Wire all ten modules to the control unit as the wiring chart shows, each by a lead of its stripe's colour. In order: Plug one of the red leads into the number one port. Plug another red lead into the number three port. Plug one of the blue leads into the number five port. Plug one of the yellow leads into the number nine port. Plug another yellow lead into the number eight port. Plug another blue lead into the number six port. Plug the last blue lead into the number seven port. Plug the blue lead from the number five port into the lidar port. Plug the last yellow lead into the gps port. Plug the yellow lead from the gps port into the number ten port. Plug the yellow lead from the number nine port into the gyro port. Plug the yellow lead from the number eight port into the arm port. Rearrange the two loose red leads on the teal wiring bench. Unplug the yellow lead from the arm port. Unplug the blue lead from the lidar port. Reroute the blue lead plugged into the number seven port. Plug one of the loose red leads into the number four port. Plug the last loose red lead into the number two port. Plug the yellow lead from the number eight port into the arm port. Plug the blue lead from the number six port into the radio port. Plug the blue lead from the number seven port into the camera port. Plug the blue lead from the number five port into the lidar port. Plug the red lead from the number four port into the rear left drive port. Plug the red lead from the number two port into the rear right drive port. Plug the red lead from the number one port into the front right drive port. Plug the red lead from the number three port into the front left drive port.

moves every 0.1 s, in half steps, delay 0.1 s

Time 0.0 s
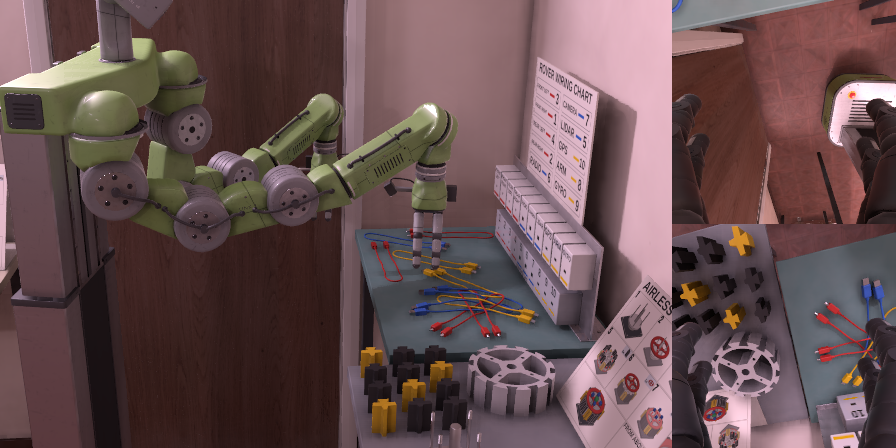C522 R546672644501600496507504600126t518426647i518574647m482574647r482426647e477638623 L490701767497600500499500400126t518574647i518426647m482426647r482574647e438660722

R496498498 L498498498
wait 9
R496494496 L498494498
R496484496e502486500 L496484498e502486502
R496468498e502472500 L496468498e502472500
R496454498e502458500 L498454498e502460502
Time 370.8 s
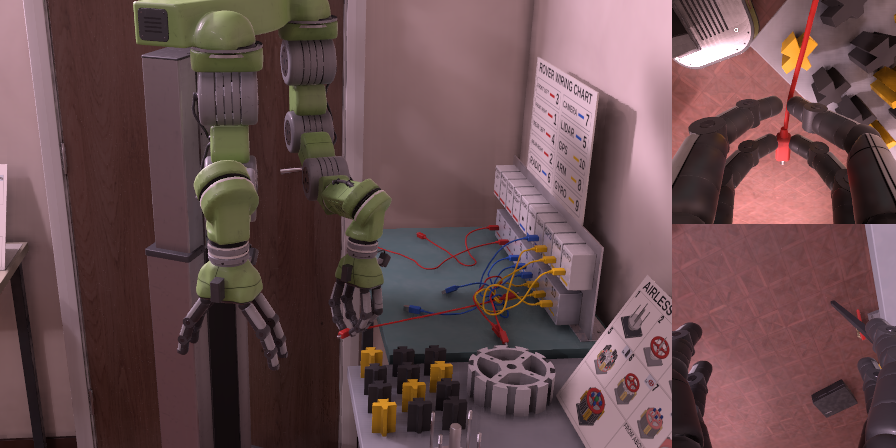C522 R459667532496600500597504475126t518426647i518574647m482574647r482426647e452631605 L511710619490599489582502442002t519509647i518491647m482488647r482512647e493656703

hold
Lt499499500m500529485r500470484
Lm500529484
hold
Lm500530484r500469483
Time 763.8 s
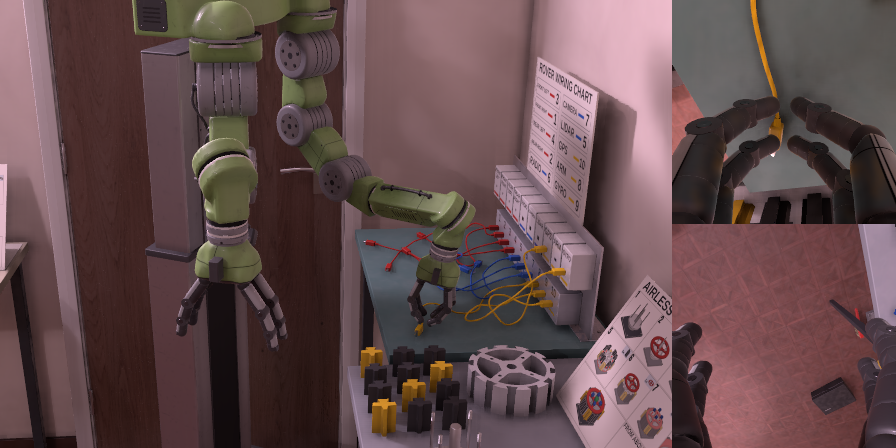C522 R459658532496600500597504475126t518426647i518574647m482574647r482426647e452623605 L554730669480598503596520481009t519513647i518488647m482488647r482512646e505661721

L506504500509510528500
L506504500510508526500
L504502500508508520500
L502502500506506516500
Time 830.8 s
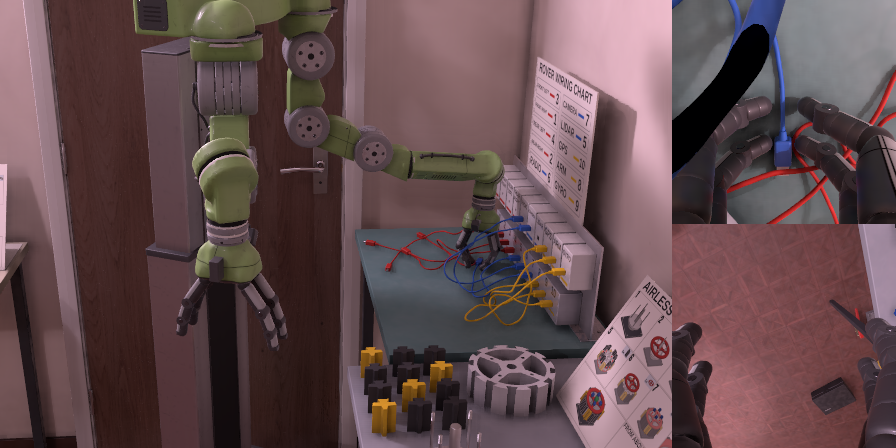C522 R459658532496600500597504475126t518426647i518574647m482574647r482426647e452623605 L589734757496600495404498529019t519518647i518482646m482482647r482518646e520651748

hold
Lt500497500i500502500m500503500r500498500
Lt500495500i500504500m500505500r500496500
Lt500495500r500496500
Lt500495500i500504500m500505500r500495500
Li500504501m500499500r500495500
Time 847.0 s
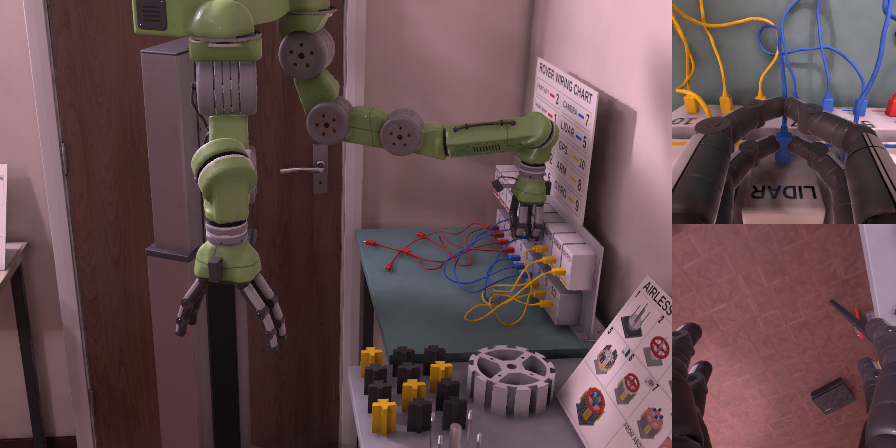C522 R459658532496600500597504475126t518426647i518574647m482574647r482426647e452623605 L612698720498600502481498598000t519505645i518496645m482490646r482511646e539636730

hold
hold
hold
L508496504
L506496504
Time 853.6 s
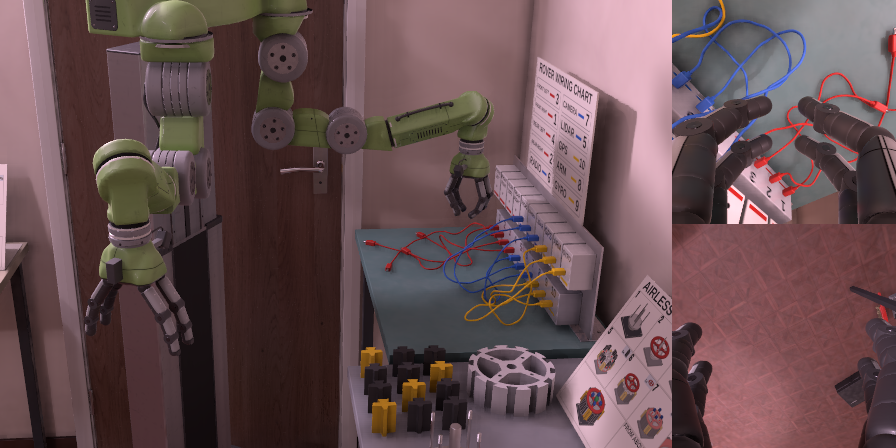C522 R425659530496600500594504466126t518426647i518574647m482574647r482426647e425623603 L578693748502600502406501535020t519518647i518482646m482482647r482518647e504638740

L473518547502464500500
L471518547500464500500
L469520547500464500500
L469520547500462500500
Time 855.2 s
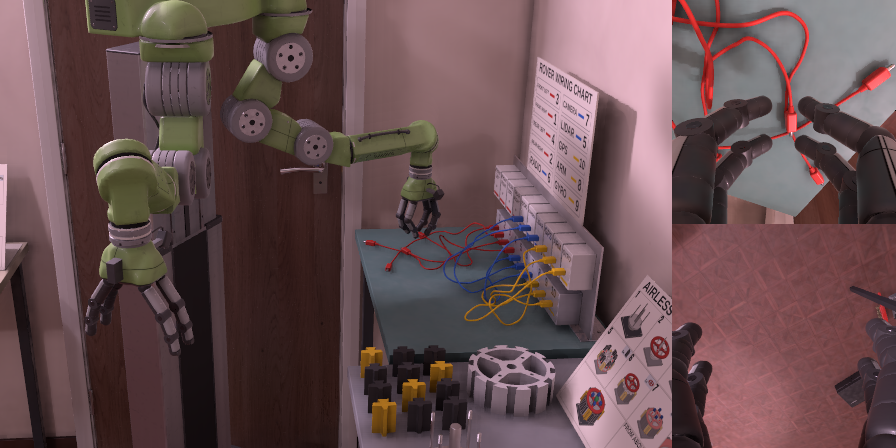C522 R425659530496600500594504466126t518426647i518574647m482574647r482426647e425623603 L548720770498600502423500436020t519518647i518482646m482482647r482518647e482647742

L494528502
L498522502
L498516502
L498512502
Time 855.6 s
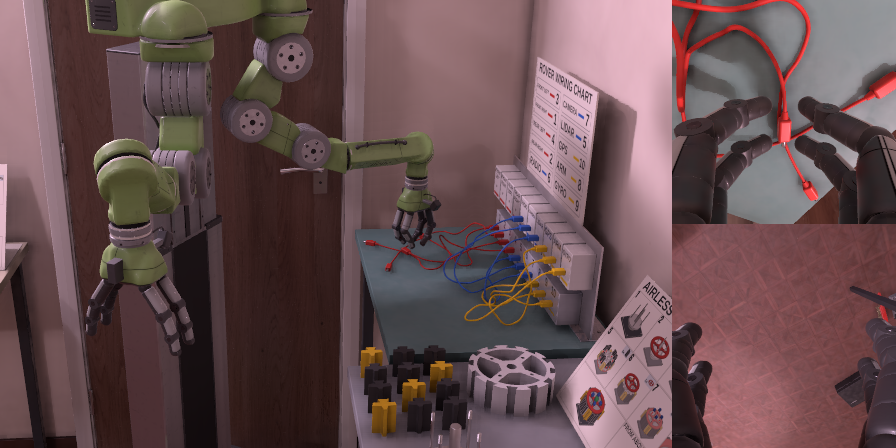C522 R425658530496600500594504466126t518426647i518574647m482574647r482426647e425623603 L547726770498600502424500434020t519518647i518482646m482482647r482518647e482649742

L498508500
L500506502
L500502502
hold
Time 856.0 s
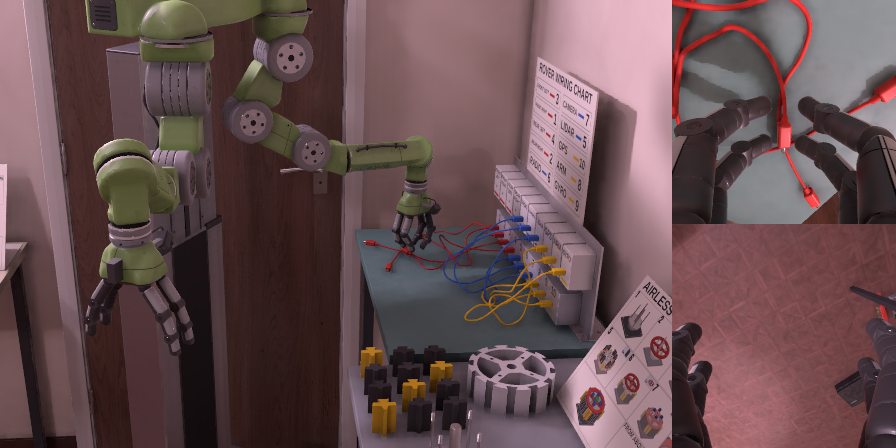C522 R425659530496600500594504466126t518426647i518574647m482574647r482426647e425623603 L547728770498600502424500435020t519518647i518482646m482482647r482518647e482649742

Le494514496
hold
hold
L498502502500498498500t500499500m500501500r500499500
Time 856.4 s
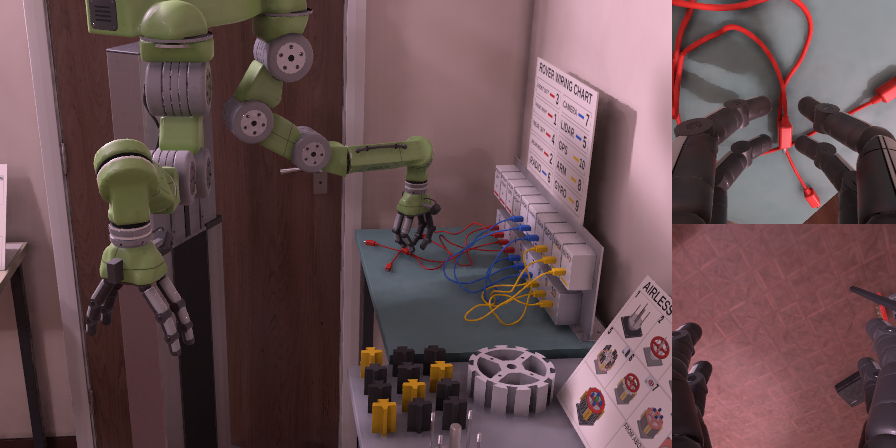C522 R425658530496600500594504466126t518426647i518574647m482574647r482426647e425623603 L547728770498600502424500435020t519518647i518482646m482482647r482518647e482650742

L498504502502500498500
L498508500502500496500
L498510498504500496500
L496514500504500496500
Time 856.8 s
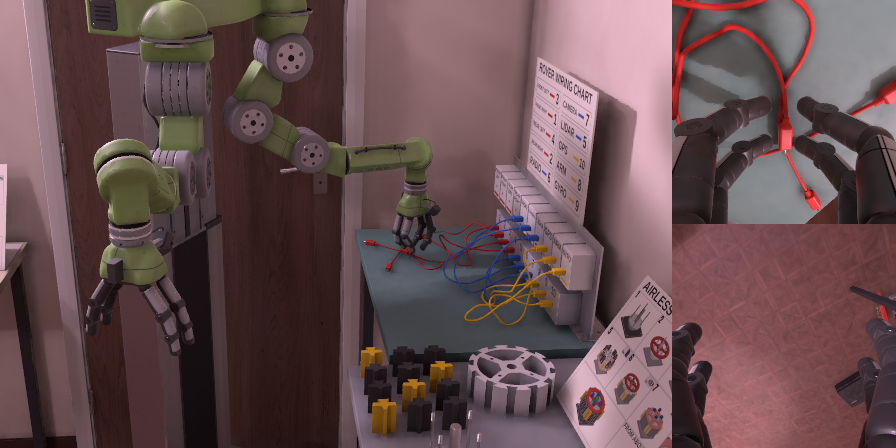C522 R425658530496600500594504466126t518426647i518574647m482574647r482426647e425623603 L548729770500600503424502434019t519517647i518482646m482483647r482517647e481651742

L496516500502502496500
L498516502502502496500
L500514502
L498510502
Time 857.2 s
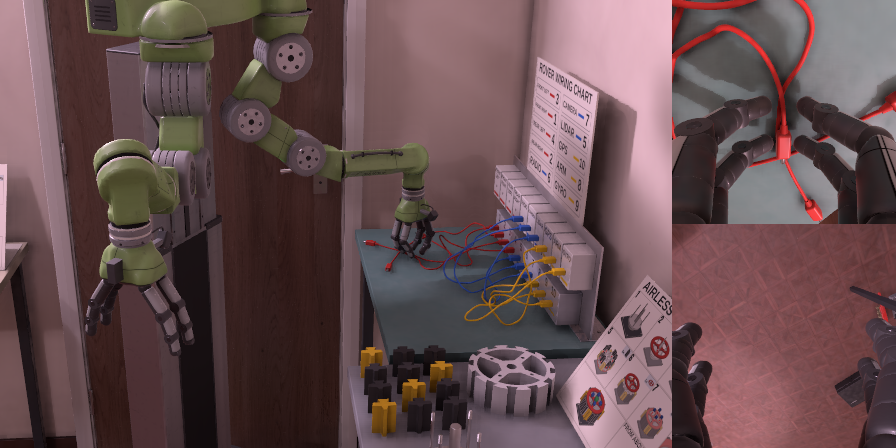C522 R425659530496600500594504466126t518426647i518574647m482574647r482426647e425623603 L547732770502600505424505435019t519517647i518482646m482483647r482517647e479652741

L498506502
L498504502
hold
hold
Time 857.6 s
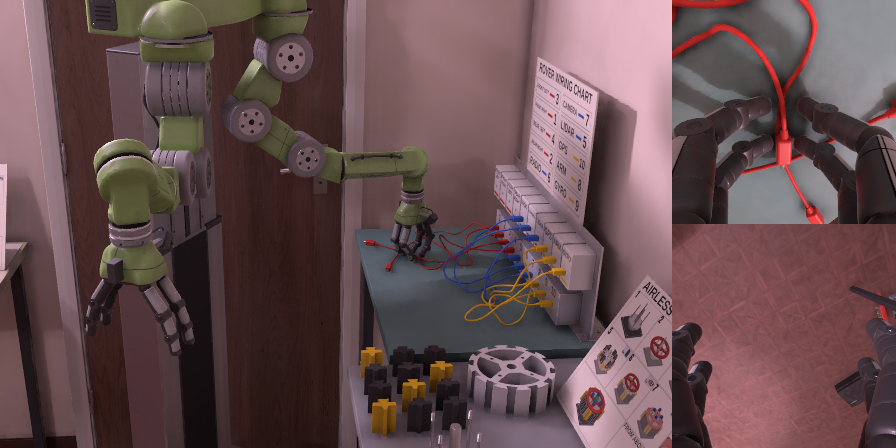C522 R425658530496600500594504466126t518426647i518574647m482574647r482426647e425623603 L547734770503600506424506435019t519517647i518482646m482483647r482517647e479653741

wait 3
L498500502
hold
hold
Lt500497500i500502500m500503500r500497500
Lt500495500i500505500m500505500r500495500
Lt500495500m500505500r500495500
Lt500495500i500505500m500506500r500495500
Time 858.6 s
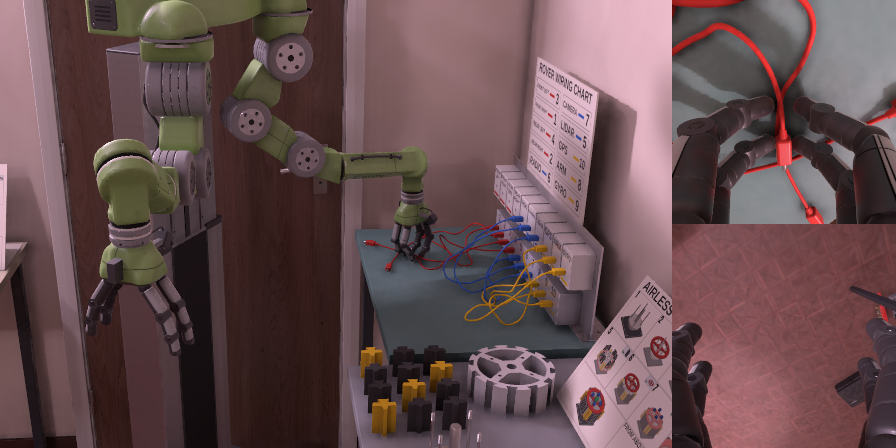C522 R425658530496600500594504466126t518426647i518574647m482574647r482426647e425623603 L547734770503600506424506435011t519513647i518486646m482486647r482514647e479653741

Lt500495500i500505500m500501499r500500499
Lt500495500i500505500r500500499
Lt500495500i500505500m500500499
Lt500495500i500505500
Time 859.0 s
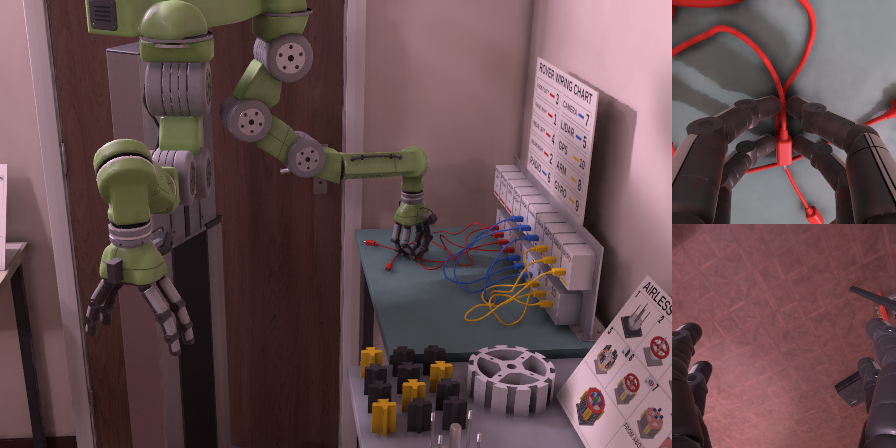C522 R425659530496600500594504466126t518426647i518574647m482574647r482426647e425623603 L547734770503600506424506435002t519508647i518490647m482486647r482515647e479653741

Lt500494500i500506500
Lt500493499i500507499
L498502502t500492496i500511495m500508497r500492497
Lt500480488i500528484m500526487r500475488
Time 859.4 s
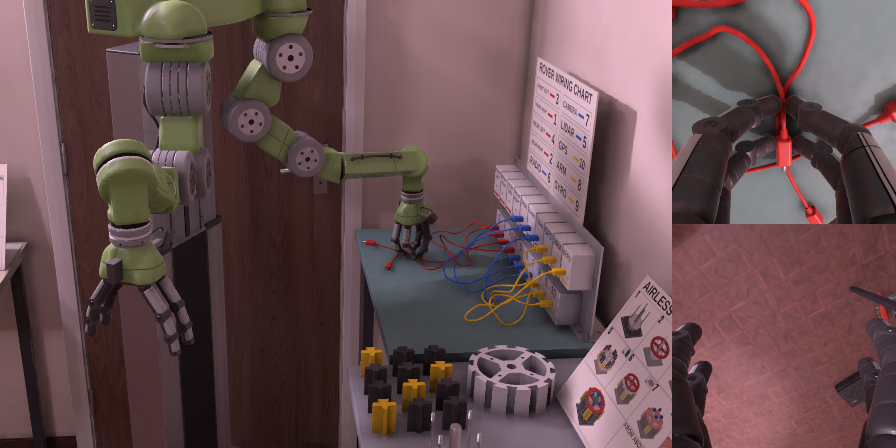C522 R425659530496600500594504466126t518426647i518574647m482574647r482426647e425623603 L547734770503600505424506435001t518507649i518490648m482486647r482514646e479653741

Lt500470480i500541471m500539476r500462477
Lt500466477i500545466m500542471r500459472
Li500544467m500541472
Lt500471480
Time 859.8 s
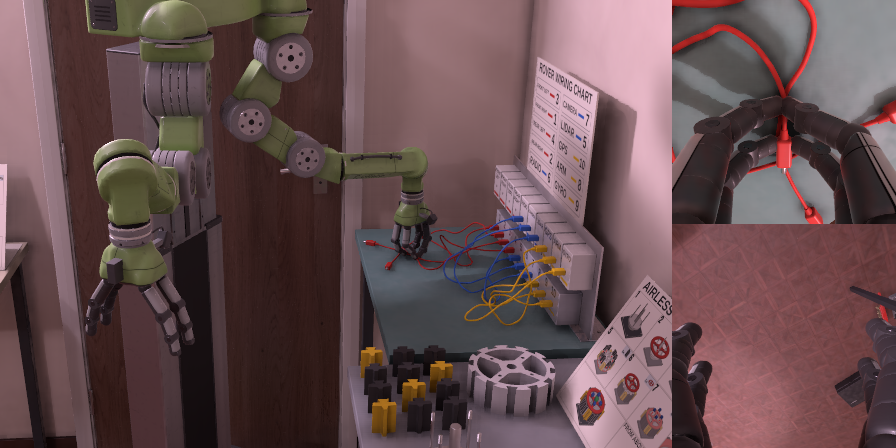C522 R425659530496600500594504466126t518426647i518574647m482574647r482426647e425623603 L547734770503600505424506435000t519502646i518494647m482489646r482512646e478653741

hold
L500496502
L500492502498500502500
L500484502496500504500
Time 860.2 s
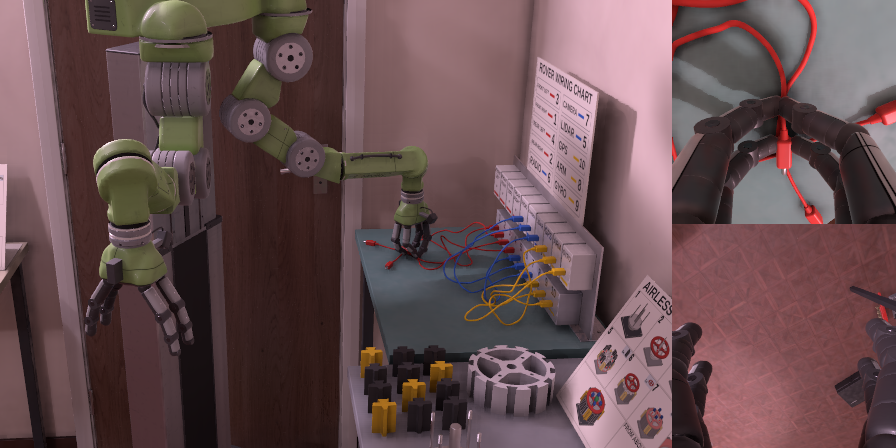C522 R425659530496600500594504466126t518426647i518574647m482574647r482426647e425623603 L547733770502600505424505435000t519501645i518493647m482489646r482512646e479653741

L500478502496500504500
L500476502496500504500
L498478502498500504500
L498486502498500504500
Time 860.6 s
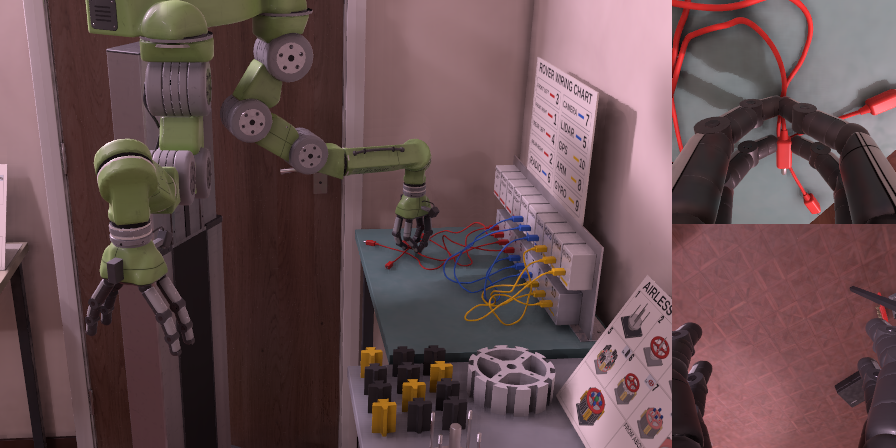C522 R425658530496600500594504466126t518426647i518574647m482574647r482426647e425623603 L547729770499600503424501435000t519501645i518493647m482489646r482512646e480651742

hold
hold
L500500502
hold
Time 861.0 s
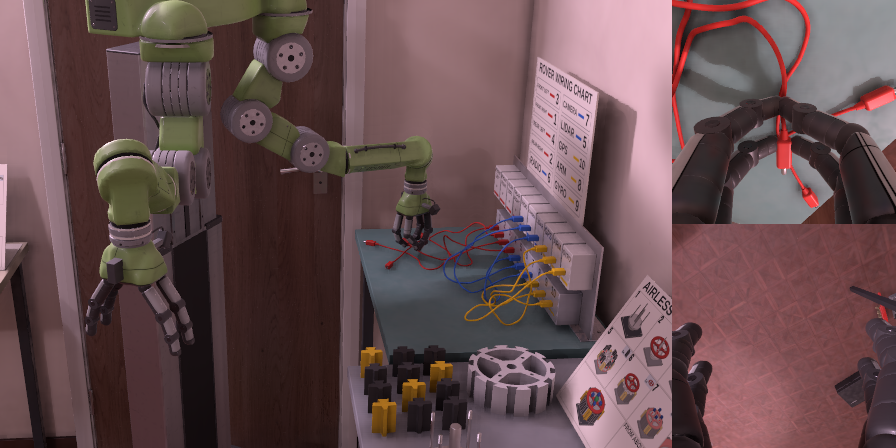C522 R425658530496600500594504466126t518426647i518574647m482574647r482426647e425623603 L547728770498600502424500435000t519501645i518493647m482489646r482512646e481650742

hold
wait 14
L500498502500504500500
L502494502500508500500
L504492502500512500500
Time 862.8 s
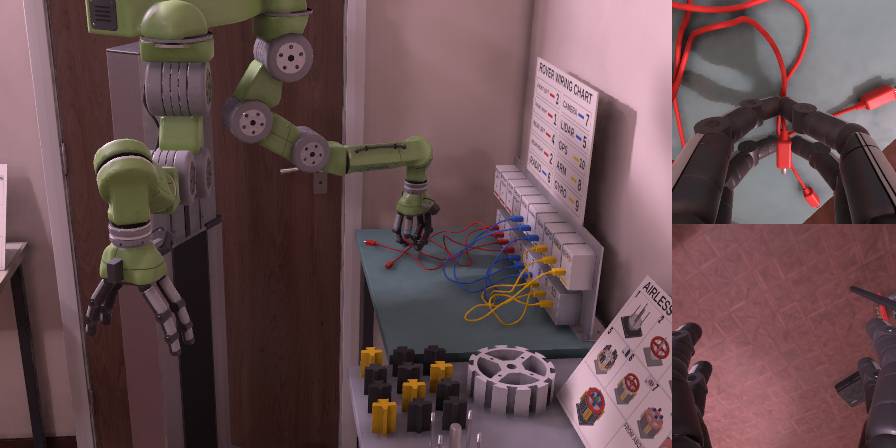C522 R425658530496600500594504466126t518426647i518574647m482574647r482426647e425623603 L547727770498600503422500437000t519501645i518493647m482489646r482512646e481650742

L504488502500516500500
L506486502500520500500
L508484504500524500500
L508480504500528500500
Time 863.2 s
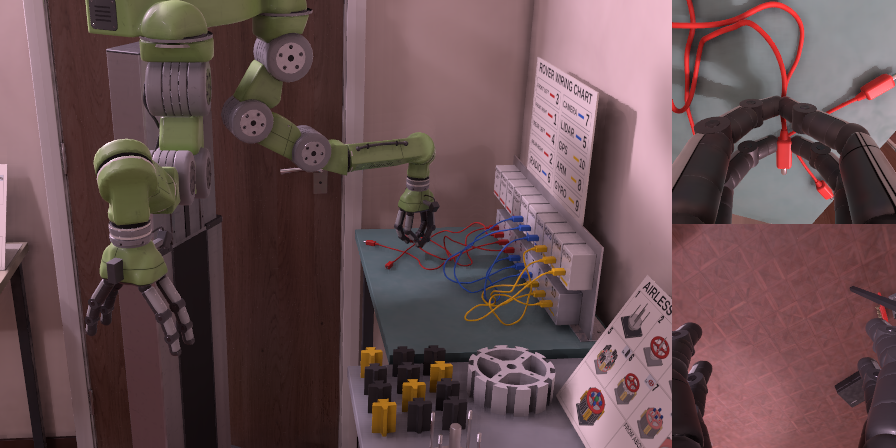C522 R425658530496600500594504466126t518426647i518574647m482574647r482426647e425623603 L549725771499600503414500449000t519501645i518493647m482489646r482512646e482650742

L508478504498532500500
L512476506498536500500
L514474506500536500500
L514474506500536500500
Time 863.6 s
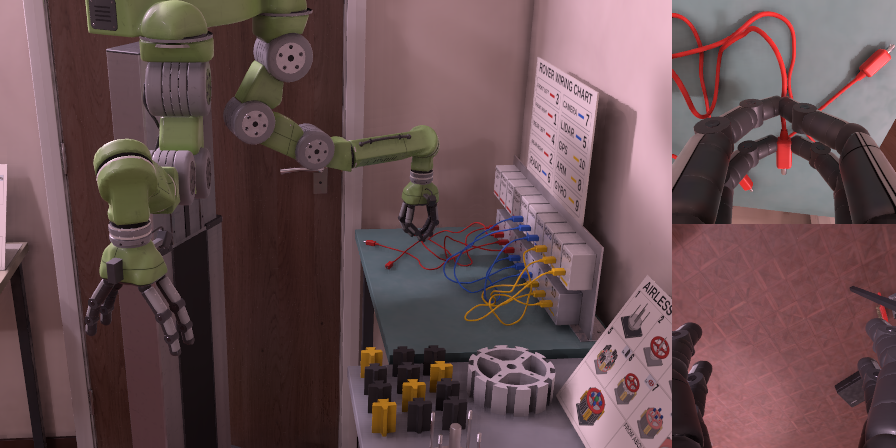C522 R425658530496600500594504466126t518426647i518574647m482574647r482426647e425623603 L551720772499600503405500469000t519501645i518493647m482489646r482512646e484649743

L514476506500538500500
L516476506500538500500
L516478506500536500500
L520478508500536500500
